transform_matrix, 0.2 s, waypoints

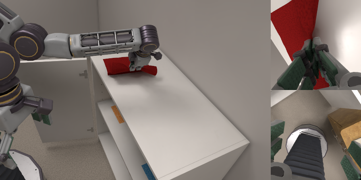R 507 23 1040, 0 0 -100, 0 -100 0, 112. L 584 590 890, -28 38 -88, 52 -71 -47, 2. Camera 813 -171 1480, -20 71 -68, 94 34 7
right matrix: 1.000 0.000 -0.002 0.507 0.000 -1.000 -0.002 0.023 -0.002 0.002 -1.000 1.040; gripper: 0.112
left matrix: 0.806 0.520 -0.283 0.584 0.592 -0.713 0.375 0.590 -0.007 -0.470 -0.883 0.890; gripper: 0.002

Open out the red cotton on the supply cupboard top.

right matrix: 1.000 0.000 -0.001 0.507 0.000 -1.000 -0.001 0.023 -0.001 0.001 -1.000 1.040
left matrix: 0.805 0.497 -0.325 0.599 0.593 -0.680 0.430 0.570 -0.007 -0.539 -0.842 0.866; gripper: 0.001
